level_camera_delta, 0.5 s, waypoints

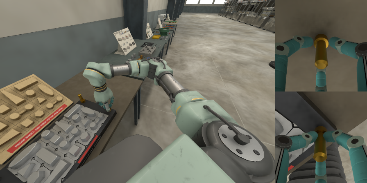R -175 446 333, 1 100 0, 99 -1 -11, 11, tips 0 -15 145, 11 6 145, -11 6 144. L -766 490 -81, 0 100 0, 11 0 99, 32, tips 0 24 147, 21 -12 147, -21 -12 147. Base. Camera 495, 0 69 73, 100 0 0

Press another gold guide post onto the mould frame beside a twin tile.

R501507500501500501499t500520488i474481477m524487482 L500502500500500500500t500500500i500500500m500500500 B500500500
